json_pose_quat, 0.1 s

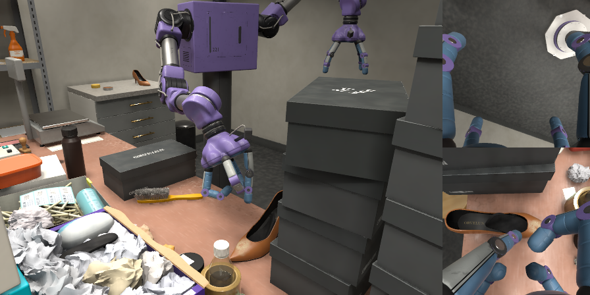R 849 -346 888, 53 21 -82, -35 -83 -44, 14, tips 0 0 179, 34 0 132, 0 34 132, -34 0 132. L 444 405 1140, 0 0 -100, 0 -100 0, 195, tips 0 110 179, 110 0 179, 0 -110 179, -110 0 179. Camera 1465 -742 1297, -83 43 -35, 46 89 0
{"right": {"position": [0.849, -0.346, 0.888], "rotation": [0.176, -0.926, 0.233, -0.240], "gripper": 0.014, "thumb": [0.000, 0.000, 0.179], "index": [0.034, 0.000, 0.132], "middle": [0.000, 0.034, 0.132], "ring": [-0.034, 0.000, 0.132]}, "left": {"position": [0.444, 0.405, 1.140], "rotation": [0.000, -1.000, 0.000, 0.000], "gripper": 0.195, "thumb": [0.000, 0.110, 0.179], "index": [0.110, 0.000, 0.179], "middle": [0.000, -0.110, 0.179], "ring": [-0.110, 0.000, 0.179]}}

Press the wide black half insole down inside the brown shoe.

{"right": {"position": [0.865, -0.325, 0.879], "rotation": [0.166, -0.938, 0.158, -0.261], "index": [0.034, 0.000, 0.133], "middle": [0.000, 0.034, 0.133]}}
